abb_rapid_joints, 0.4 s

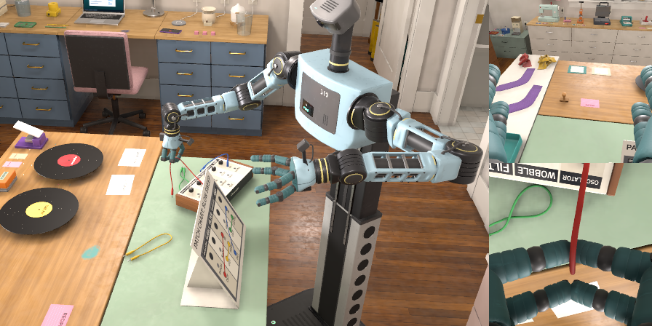R joints 7 44 1 75 -137 86 128, 417 -503 168, 0 0 -100, 76 65 0, 0, tips 19 -5 108, 19 6 109, -19 6 108, -19 -5 108. L joints 74 99 -68 120 -61 15 -114, 545 329 631, 88 -45 -15, -45 -89 0, 112, tips 19 66 131, 19 -66 131, -19 -66 131, -19 66 131. Torso joints 933. Base. Camera 1134 1234 1374, -43 -72 -54, -86 50 2
T_ROB_R: MoveAbsJ [6.8,43.6,1.1,75.0,-137.0,86.4,128.3], vmax, fine, tool0;
T_ROB_R: g_MoveTo 0.0;
T_ROB_R: Set_thumb [18.6,-4.6,108.4];
T_ROB_R: Set_index [18.6,6.4,108.7];
T_ROB_R: Set_middle [-18.6,5.6,108.1];
T_ROB_R: Set_ring [-18.6,-5.4,108.0];
T_ROB_L: MoveAbsJ [74.4,99.2,-67.6,119.6,-60.6,14.7,-113.8], vmax, fine, tool0;
T_ROB_L: g_MoveTo 111.7;
T_ROB_L: Set_thumb [18.6,66.1,131.1];
T_ROB_L: Set_index [18.6,-66.1,131.0];
T_ROB_L: Set_middle [-18.6,-66.1,131.0];
T_ROB_L: Set_ring [-18.6,66.1,131.0];
Set_torso [932.7];
Set_base [0.0,0.0,0.0];

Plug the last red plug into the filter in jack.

T_ROB_R: MoveAbsJ [10.8,43.2,-1.0,70.5,-137.5,85.6,125.3], vmax, fine, tool0;
T_ROB_R: Set_thumb [18.6,0.1,105.0];
T_ROB_R: Set_index [18.6,-1.1,103.2];
T_ROB_R: Set_middle [-18.6,-1.3,102.9];
T_ROB_R: Set_ring [-18.6,1.5,102.9];
T_ROB_L: MoveAbsJ [74.3,99.1,-67.5,119.6,-60.7,14.7,-113.7], vmax, fine, tool0;
